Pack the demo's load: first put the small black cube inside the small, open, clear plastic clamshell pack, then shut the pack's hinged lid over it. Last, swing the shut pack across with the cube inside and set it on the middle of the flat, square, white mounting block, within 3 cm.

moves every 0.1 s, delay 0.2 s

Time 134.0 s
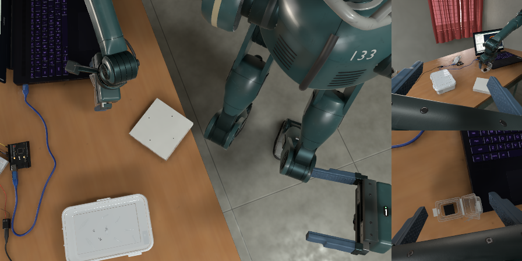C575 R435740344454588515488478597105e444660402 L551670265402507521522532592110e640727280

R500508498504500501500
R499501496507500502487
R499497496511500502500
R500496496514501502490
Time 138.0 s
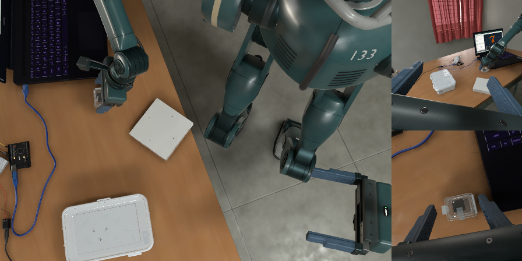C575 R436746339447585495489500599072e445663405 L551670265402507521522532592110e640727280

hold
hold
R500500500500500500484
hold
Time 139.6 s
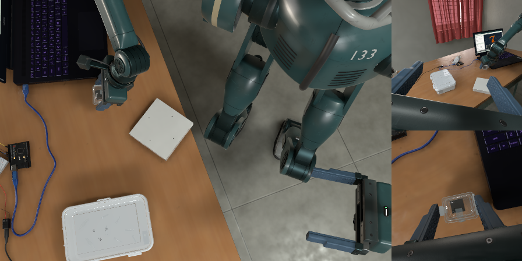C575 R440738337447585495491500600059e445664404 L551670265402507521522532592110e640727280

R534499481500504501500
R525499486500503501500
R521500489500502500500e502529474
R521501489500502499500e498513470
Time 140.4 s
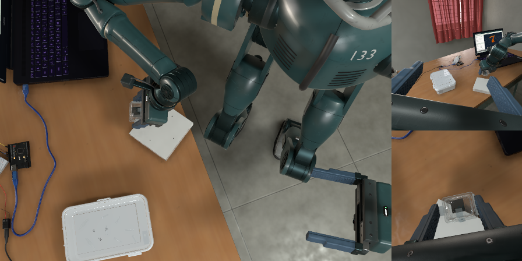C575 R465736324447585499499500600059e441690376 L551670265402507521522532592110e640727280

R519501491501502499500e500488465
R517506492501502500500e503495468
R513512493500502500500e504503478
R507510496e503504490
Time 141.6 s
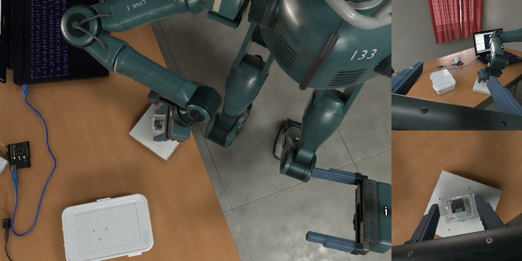C575 R476742317447585502504500600059e443687357 L551670265402507521522532592110e640727280

hold
hold
hold
R500501500500500500514
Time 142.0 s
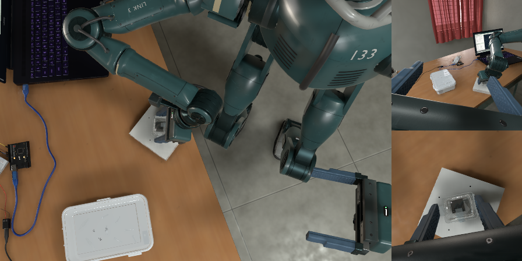C575 R477743317446584502504500600059e443688357 L551670265402507521522532592110e640727280

hold
hold
R500499500
R501494500500500500505
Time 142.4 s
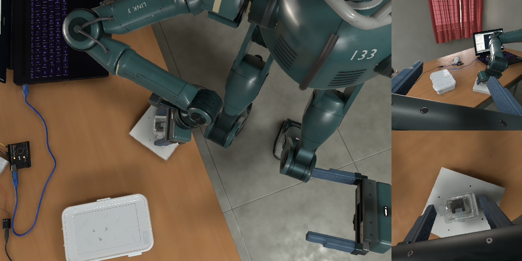C575 R477743317446584502504500600073e443688356 L551670265402507521522532592110e640727280

R502485500
R505477499500500499506e498482491
R508470499e498469484
R511464500500500500504e500461480
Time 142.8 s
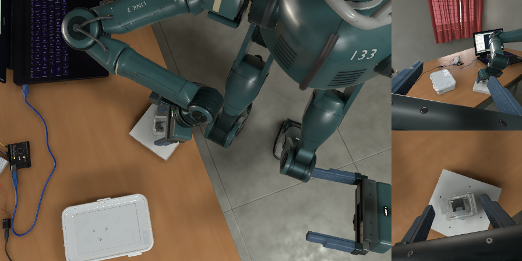C575 R478737317447585502504500600084e443684355 L551670265402507521522532592110e640727280

R513463500e503460479
R512468500e505466482 Le499500500
R509476500e504476489
R505486500e503487494
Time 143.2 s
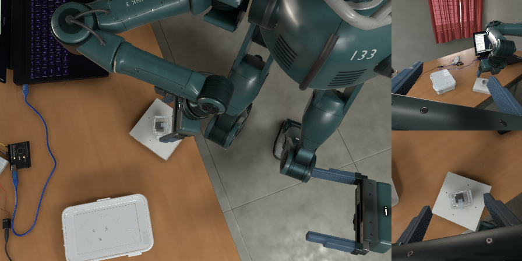C575 R483722317447585502504500600088e444668346 L551670265402507521522532592110e640727280

Re501495498
R500499500500500501504
hold
R500500500500500500497
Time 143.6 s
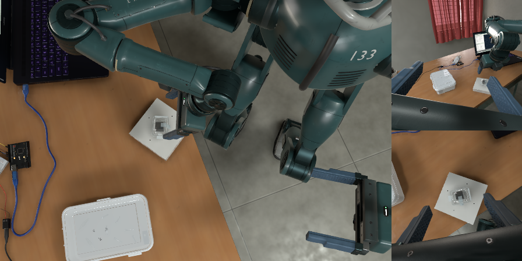C575 R485718317447585502504500600092e445664345 L551670265402507521522532592110e640727280

hold
hold
hold
hold
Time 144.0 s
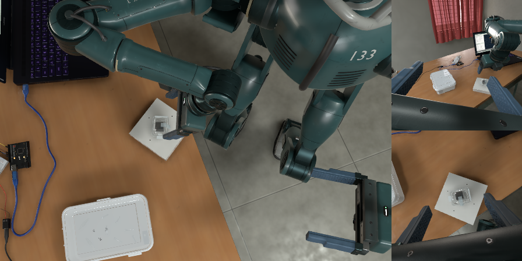C575 R485718317447585502504500600089e445664345 L551670265402507521522532592110e640727280

hold
hold
hold
hold
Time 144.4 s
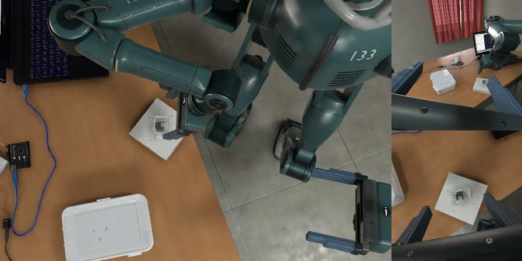C575 R485718317447585502504500600089e445664345 L551670265402507521522532592110e640727280

hold
hold
hold
hold
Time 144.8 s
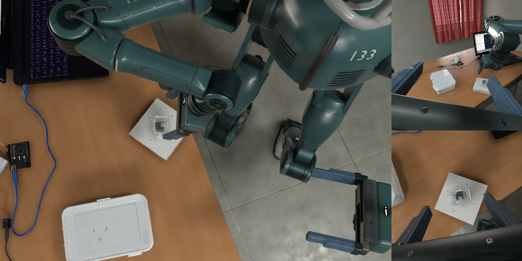C575 R485718317447585502504500600089e445664345 L551670265402507521522532592110e640727280

done
